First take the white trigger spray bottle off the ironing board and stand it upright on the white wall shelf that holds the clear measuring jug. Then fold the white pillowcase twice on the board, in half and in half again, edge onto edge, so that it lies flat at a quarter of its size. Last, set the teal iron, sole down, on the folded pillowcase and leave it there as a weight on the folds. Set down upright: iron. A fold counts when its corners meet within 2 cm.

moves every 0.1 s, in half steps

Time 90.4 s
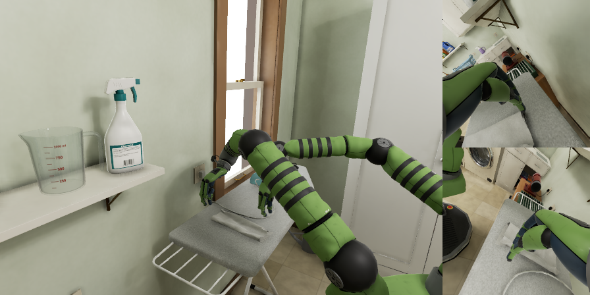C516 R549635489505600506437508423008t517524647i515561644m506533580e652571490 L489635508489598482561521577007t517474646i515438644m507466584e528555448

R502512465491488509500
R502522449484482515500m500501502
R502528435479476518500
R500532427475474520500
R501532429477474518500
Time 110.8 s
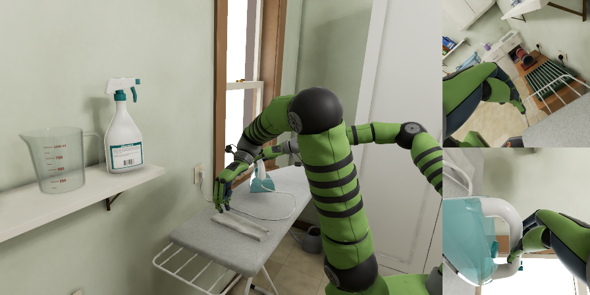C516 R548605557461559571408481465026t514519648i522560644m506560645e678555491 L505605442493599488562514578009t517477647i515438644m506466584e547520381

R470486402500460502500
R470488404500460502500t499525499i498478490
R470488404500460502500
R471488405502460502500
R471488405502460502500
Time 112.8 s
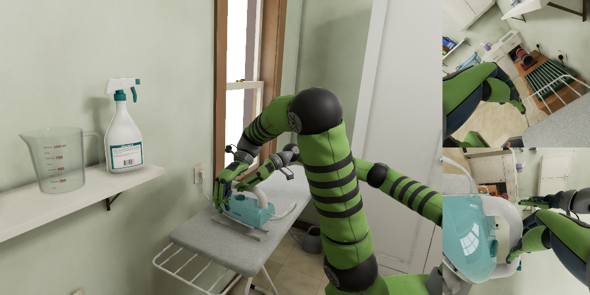C516 R521610492420557518467483407025t516519648i525560645m506559645e664601505 L505605442493599488562514578009t517477647i515438644m506466584e547520381

hold
hold
hold
R504494497
hold
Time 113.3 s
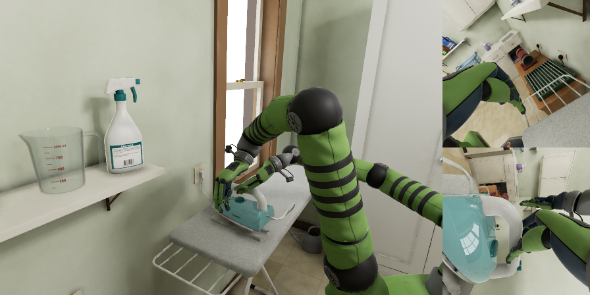C516 R520611491420557518467483407025t516519648i525560645m506559645e664601505 L505605442493599488562514578009t517477647i515438644m506466584e547520381

hold
hold
R502500500
R500510502498500502500m500488495
R497520505496500503500
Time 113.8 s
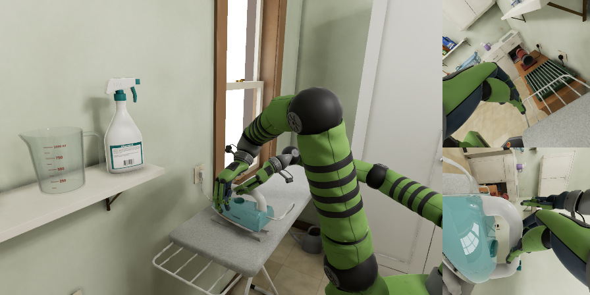C516 R520612491419556518468483407025t516519648i525560645m506560645e664602505 L505605441493599488562514578009t517477647i515438644m506466584e547520381

R495526507
R495526507496500503500
R497526505497500505500
R500522502499500506500
R506518497503500508500
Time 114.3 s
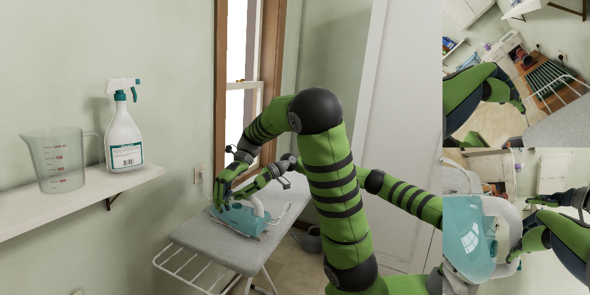C516 R518618492418555516468480407025t516519648i525560645m506560645e663608506 L505605442493599488562514578009t517477647i515438644m506466584e547520381

R509512494506500509500
R511510492508500509500e515526506
R511510492
R509510492505500505500
hold
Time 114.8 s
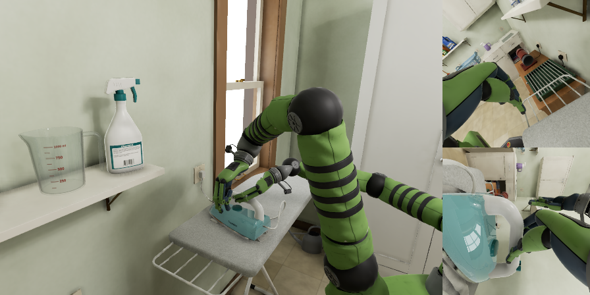C516 R519620492415549519469482407025t516519648i524559645m506560645e665613507 L505605441493599488562514578009t517477647i515438644m506466584e547520381

hold
hold
hold
hold
hold
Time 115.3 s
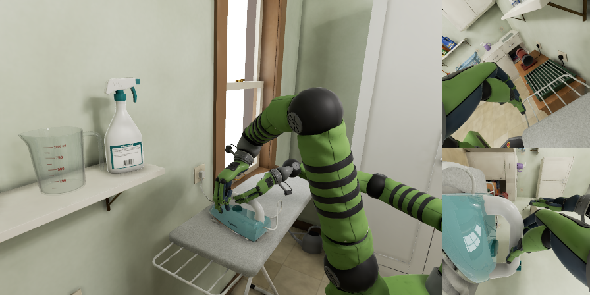C516 R520621491415549519469482407025t516519648i525559645m506560645e666613507 L505605441493599488562514578009t517477647i515438644m506466584e547521381

R502500500
hold
hold
hold
hold
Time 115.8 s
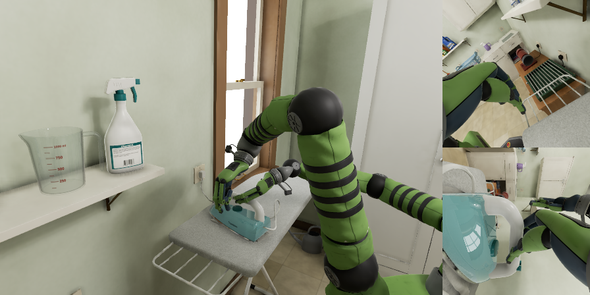C516 R520621491415549519469482407025t516519648i524559645m506560645e666614507 L505605441493599488562514578009t517477647i515438644m506466584e547521381

hold
hold
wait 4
R500504500t500520499i496481492m500490496
Rt500508500i498492497m500496498
Rt500499500i500501500m500501500
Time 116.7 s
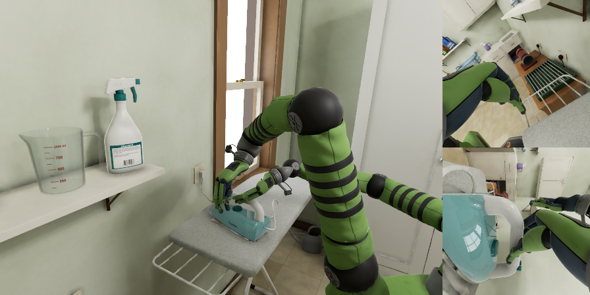C516 R519621491415549519469482407027t515519648i524560645m506561645e666614507 L505605441493599488562514578009t517477647i515438644m506466584e547521381

hold
Rt500498500i500501499m500501499
R502500498t500498500i500502499m500501499
Rt500496500i500505500m500504500
Rt500487499i500515500m500513499
